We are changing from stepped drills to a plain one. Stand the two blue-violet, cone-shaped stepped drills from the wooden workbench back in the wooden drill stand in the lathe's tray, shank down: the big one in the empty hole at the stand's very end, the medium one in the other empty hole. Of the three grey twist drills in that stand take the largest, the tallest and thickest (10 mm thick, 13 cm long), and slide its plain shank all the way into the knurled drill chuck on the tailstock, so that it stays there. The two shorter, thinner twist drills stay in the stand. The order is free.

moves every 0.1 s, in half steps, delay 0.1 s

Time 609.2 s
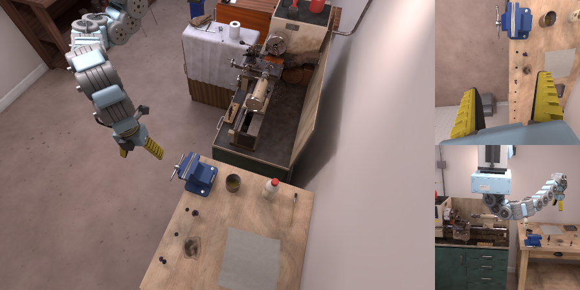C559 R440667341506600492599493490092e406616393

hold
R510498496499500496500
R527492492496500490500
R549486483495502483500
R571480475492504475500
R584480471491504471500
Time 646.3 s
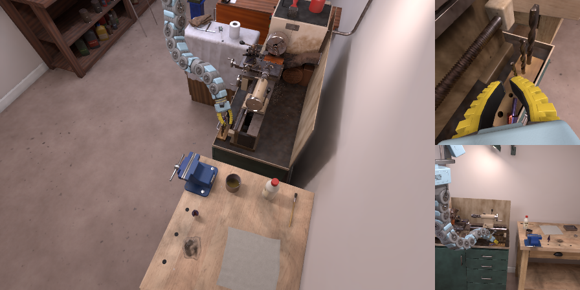C559 R515782456527570434407501463013e455735537

R499488506
R495478511500502500503e487492503
R494480515496506499500
R496482518494512501506
R498480526492518500500
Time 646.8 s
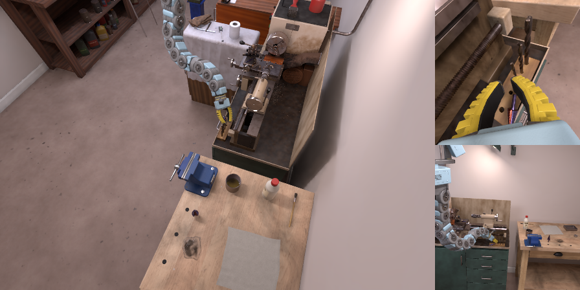C559 R514777459524569431405500468023e454735540

R495476530488524499506
R492476533486528499500
R495472532484528496505
R495474530486526497500
R494478525488524499500
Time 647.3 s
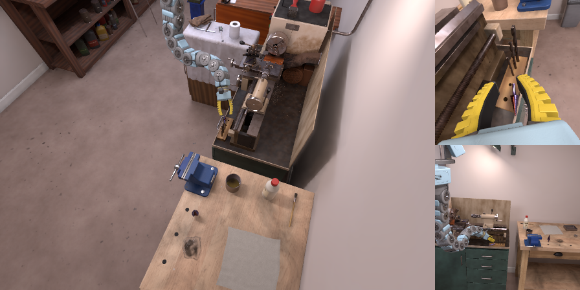C559 R512771467509560421401500489036e459737551

R494484519492518500500
R497492514495510503500
R499498506496496518500
R500500502498482534500
R498500501500468551500
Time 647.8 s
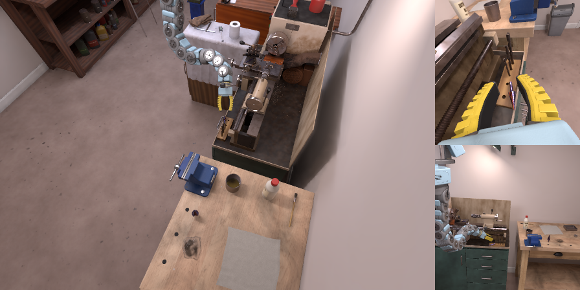C559 R511767471499555416401487492037e462738554

R502500500502458564500
R500502500502454572500
R500500498501450574500
R500500498501450576500
R502498500501450576500
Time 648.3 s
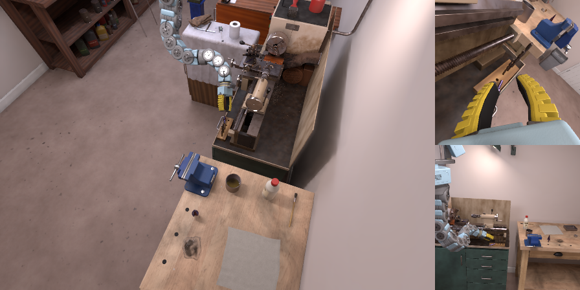C559 R511768471499555416444430455037e457732544

R502498500503450577500e491460459
R500500500503450577500
R500500500501450576500
R500500502501450576500
R500498500501452576500e503478486
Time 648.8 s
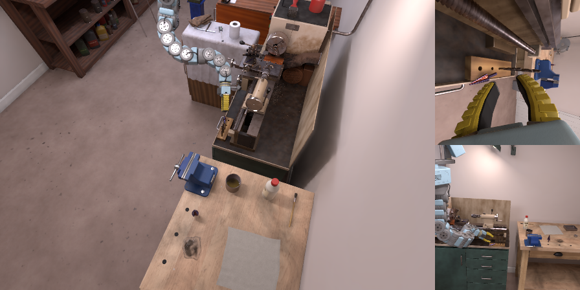C559 R511768471500555416530420448037e456721535

R502498499501452574500e505494497
R502500500503450577500e502500500
R500500500501450576500e500500500
R500500500502452572500e500502502
R500500500501456568500e499504504
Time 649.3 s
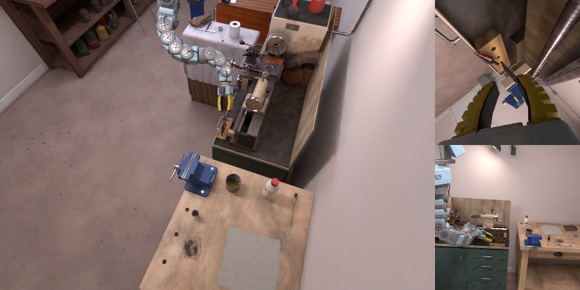C559 R511767471499556417592469478037e456721535

R500500500500464555500e500500500
R500500500501472541500e498500500
R500500498501484523500
R500500500
hold
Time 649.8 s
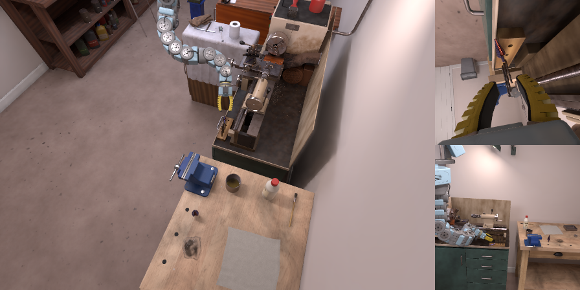C559 R511767471499555417600500499037e456721535

hold
R499516494
R499532487500502500495
R498542483
R502546482500502498494
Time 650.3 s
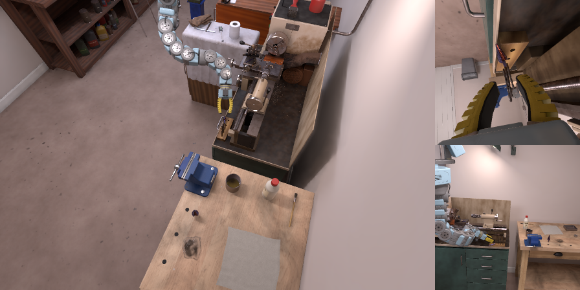C559 R511772469498555417600501498033e457723535

R501540486
R500530492
R499524496500500500500
R499520498
R499518498
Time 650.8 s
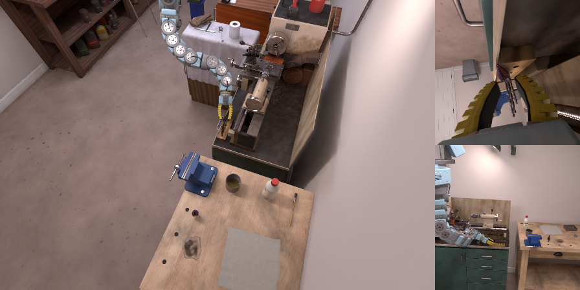C559 R511782466498555417600500497031e461728536

R499516498
hold
R498502500
hold
hold
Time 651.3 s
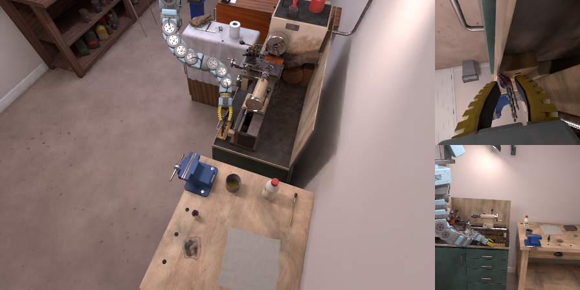C559 R511784466498555417600500497031e461729537

R500500500500500500490
hold
hold
hold
R500500498500500500488
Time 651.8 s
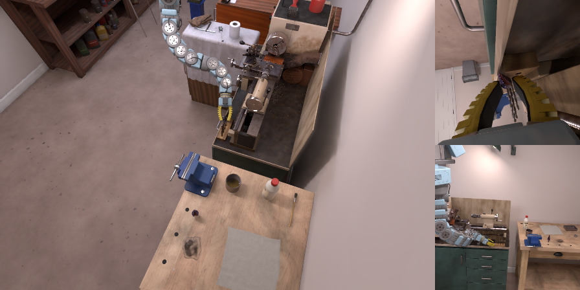C559 R511784466498556417600500497022e461729537

hold
R500502500
hold
hold
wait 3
R500486502
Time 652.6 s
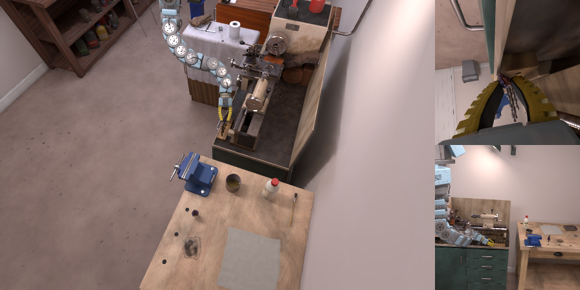C559 R511784465498555417600500497017e461729537

R500470502
R502466499500494500500
R508468500500488500500
R508470500500480500500
R512470503500472500500e453482489
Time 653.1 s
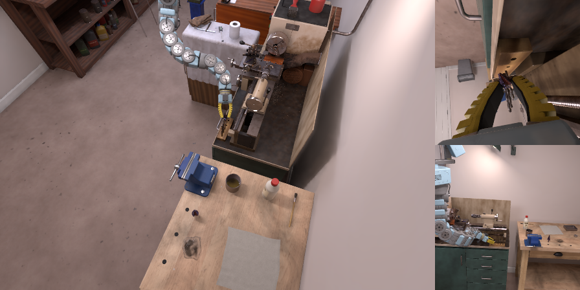C559 R512776466505556417600500506017e455724534

R513472505500468500500e448490496
R514474503500470498500e451492497
R510480502500476498500e464494498
R508488502501484496500e475498500
R502494500504502484500e486510509
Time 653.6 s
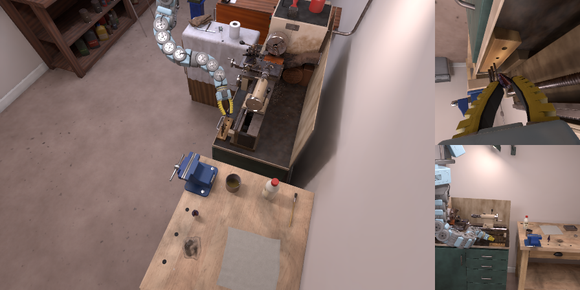C559 R515770467523556420596500528017e446722533

R500498500510520467500
R502498500515534452500
R502498500518542439500
R502498500520548431500
R500500500521550429500
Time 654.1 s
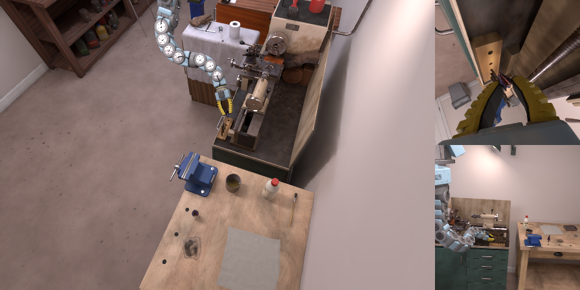C559 R515769467525556421590457498017e445729538

R500500500521550429500
R498500500521550429500
R500500500521550429500
R500500500523552427500e548524558
R500500500523552427500
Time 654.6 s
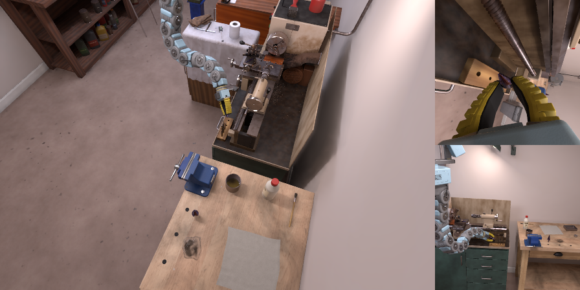C559 R515769467525556421522417448017e456740555

R500500500521550429500
R498502501522550429500
R500500500522550429500
R500500500521550429500
R500502502521550429500
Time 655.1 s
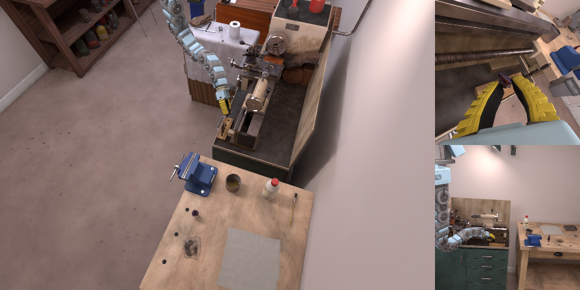C559 R515769467525556421441445442017e471739568

R500500502522550431500
R500498498521546435500
R500496498514536448500
R499500498511526461500
R499506498505510479500
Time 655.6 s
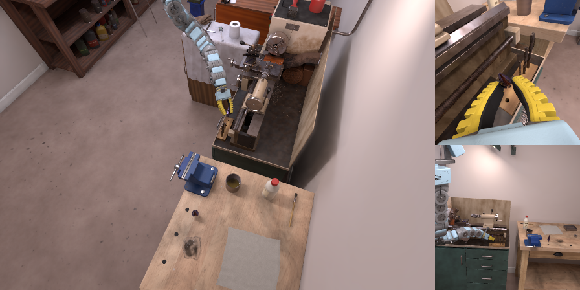C559 R515769467525556421406494466017e482732573

R496512493499494494500
R492520492495484497500
R493522488493478496500
R491524488493476496500
R491522486495478497500
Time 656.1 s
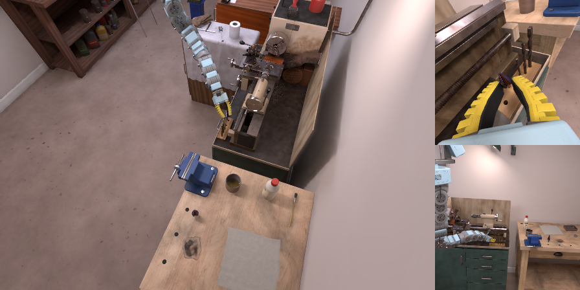C559 R513775464539551423411500455017e468741567

R492518490497482497500
R494510492497488497500
hold
hold
hold
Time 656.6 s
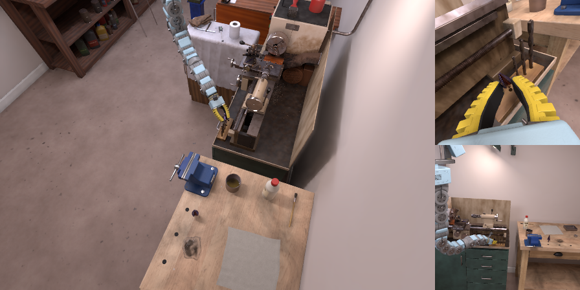C559 R512777462546549426415501447017e457745562

R500500498
hold
hold
R503508497496500499500
R504518493494500499500
R503520495496500499500
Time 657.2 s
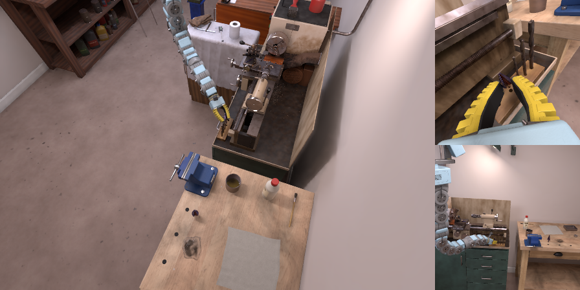C559 R512779461547547425415500447017e457746561

R503520497496500499500
R502514500
R497508503
R497504503
hold
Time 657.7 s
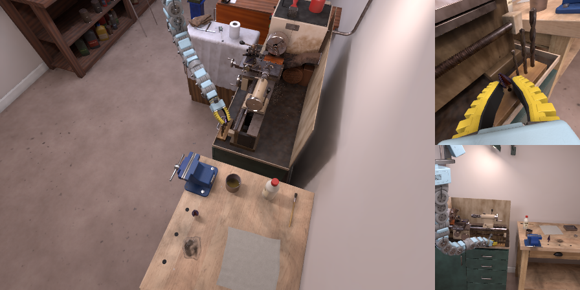C559 R513782461547545424415500447017e457747561

hold
hold
R500502500
R500504502
hold
R497502503
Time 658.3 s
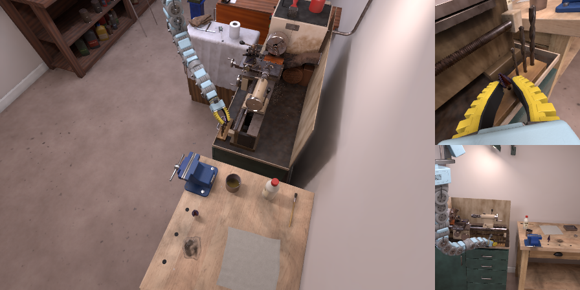C559 R513783461547545424415500447017e456747561

R497502503
hold
R500502500
hold
R500500500
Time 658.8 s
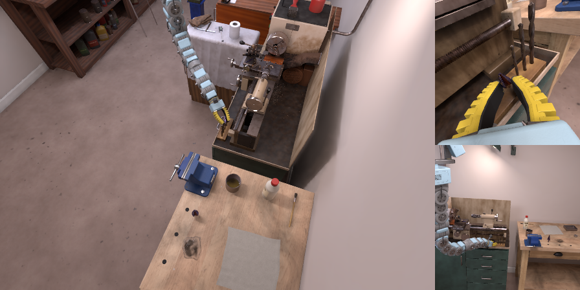C559 R512784461547545424415500447017e456747561

hold
hold
R500500500503500503500
R502498499509500504500
R503498497515500507500
R501500496518500510500e532482485
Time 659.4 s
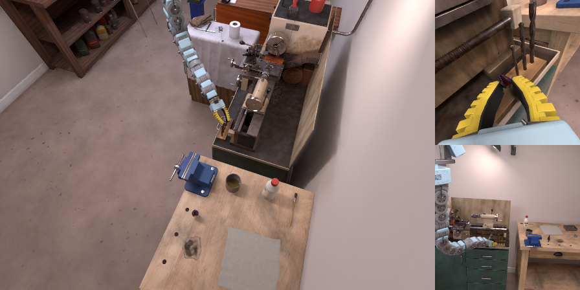C559 R512784461546549426415500447017e457746561

R503500497522500513500
R503502497524500514500
R503502497522500513500
R501500496516500510500
R503500497511500507500
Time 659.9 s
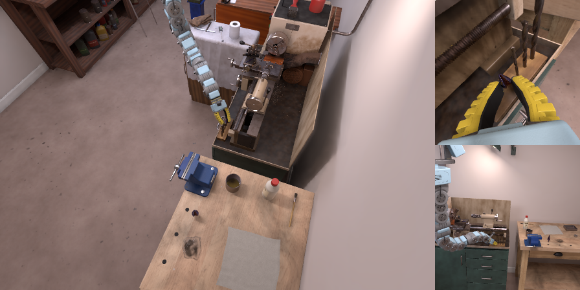C559 R513784461539567437415500447017e465741555

hold
R500502500
R500502502502500500500
R500500500
hold
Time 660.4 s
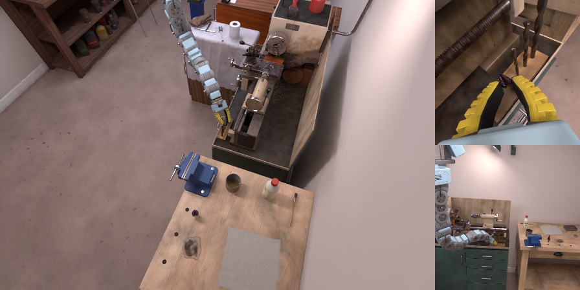C559 R513784460537570440415500447017e467739552

R498500500500500500514
R500500500498500500511
R500500500
R500500502500500500500
hold
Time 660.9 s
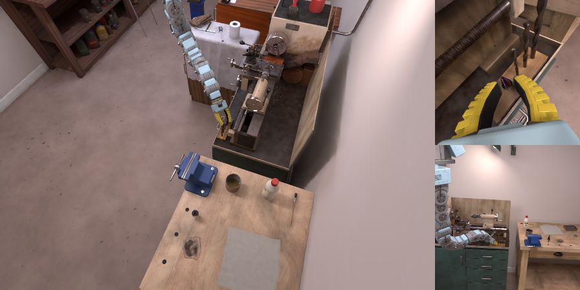C559 R513784460537570439415500447027e467739553

hold
R494488509
R487476520
R486472524500504500500
R489470520498508500500
